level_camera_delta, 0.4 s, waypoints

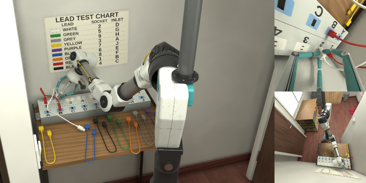R -393 1219 1746, -59 81 -3, -78 -58 -25, 15, tips 0 -6 194, 15 6 197, -18 7 198. Base. Camera 2116, 2 56 83, 100 -3 0

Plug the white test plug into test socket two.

R502499501499502501485t500503499i479491493m524492492 B500500500
